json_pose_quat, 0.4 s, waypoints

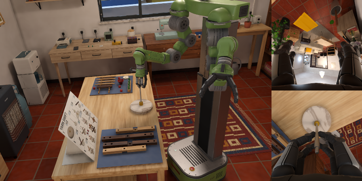R 437 -145 199, 0 0 -100, -76 -65 0, 3, tips 18 -9 146, 18 10 146, -18 5 145, -18 -4 145. L 394 576 469, 54 47 -70, -65 76 0, 126, tips 18 74 147, 18 -74 147, -18 -74 147, -18 74 147. Base. Camera 1060 1239 1032, -33 -80 -50, -90 42 -7
{"right": {"position": [0.437, -0.145, 0.199], "rotation": [0.000, 0.909, -0.417, 0.001], "gripper": 0.003, "thumb": [0.018, -0.009, 0.146], "index": [0.018, 0.010, 0.146], "middle": [-0.018, 0.005, 0.145], "ring": [-0.018, -0.004, 0.145]}, "left": {"position": [0.394, 0.576, 0.469], "rotation": [0.365, -0.321, 0.864, 0.134], "gripper": 0.126, "thumb": [0.018, 0.074, 0.147], "index": [0.018, -0.074, 0.147], "middle": [-0.018, -0.074, 0.147], "ring": [-0.018, 0.074, 0.147]}, "base": [0.000, 0.000, 0.000]}

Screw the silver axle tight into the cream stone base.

{"right": {"position": [0.450, -0.142, 0.198], "rotation": [0.002, 0.638, -0.770, 0.001], "gripper": 0.000, "thumb": [0.018, 0.018, 0.131], "index": [0.018, -0.025, 0.123], "middle": [-0.018, -0.028, 0.122], "ring": [-0.018, 0.028, 0.122]}, "left": {"position": [0.394, 0.576, 0.470], "rotation": [0.366, -0.321, 0.863, 0.134]}}
